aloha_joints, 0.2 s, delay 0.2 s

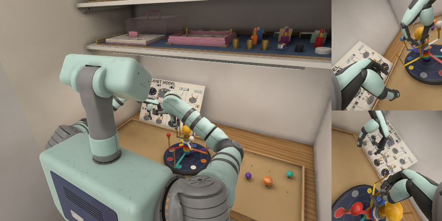R joints 76 13 -48 91 75 -117 93, 496 93 198, 2 -1 -100, 94 34 2, 6, tips 13 30 104, 21 48 105, 5 50 105. L joints 47 51 -14 98 102 -101 40, 531 236 196, -9 -15 -98, -87 50 0, 32, tips 13 -9 105, 13 -69 105, 5 -36 63. Torso joints 299. Base. Camera -220 -345 737, 72 50 -48, 54 -84 -6
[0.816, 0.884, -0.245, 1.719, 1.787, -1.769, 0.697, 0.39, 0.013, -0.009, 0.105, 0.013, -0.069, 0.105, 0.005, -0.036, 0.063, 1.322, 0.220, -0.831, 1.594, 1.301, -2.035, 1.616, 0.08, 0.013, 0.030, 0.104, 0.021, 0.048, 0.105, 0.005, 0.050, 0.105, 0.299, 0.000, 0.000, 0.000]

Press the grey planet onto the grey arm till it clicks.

[0.815, 0.883, -0.245, 1.718, 1.787, -1.768, 0.695, 0.39, 0.013, -0.009, 0.105, 0.013, -0.070, 0.105, 0.005, -0.036, 0.063, 1.315, 0.219, -0.833, 1.586, 1.281, -2.013, 1.599, 0.00, 0.014, 0.041, 0.100, 0.019, 0.043, 0.103, 0.005, 0.043, 0.102, 0.299, 0.000, 0.000, 0.000]
